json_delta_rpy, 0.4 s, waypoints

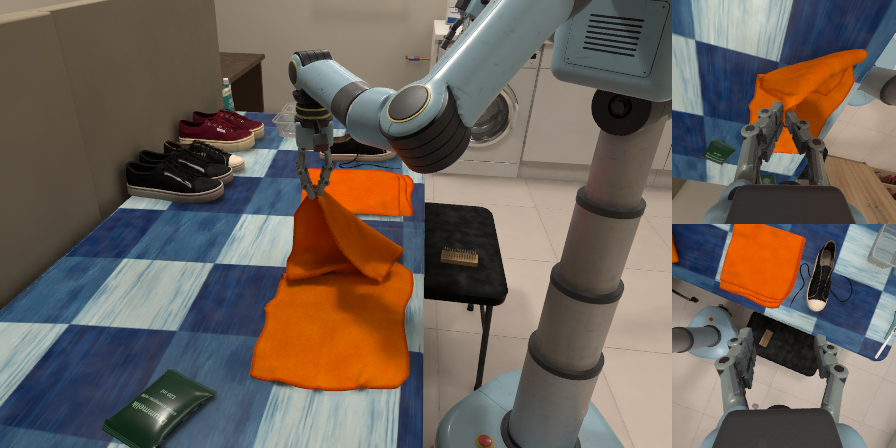R 620 -191 1118, 18 39 -90, 94 -35 3, 75. L 348 461 961, 0 -1 -100, -49 -87 1, 2. Camera -406 968 1391, 70 -52 -49, -59 -81 1

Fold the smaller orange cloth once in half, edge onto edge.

{"right": {"position": {"x": -0.1, "y": -0.1, "z": 0.1}}, "left": {"position": {"x": -15.4, "y": 70.0, "z": -7.8}, "rotation": {"roll": 0.1, "pitch": -0.1, "yaw": -12.6}, "grip": 0.01}}
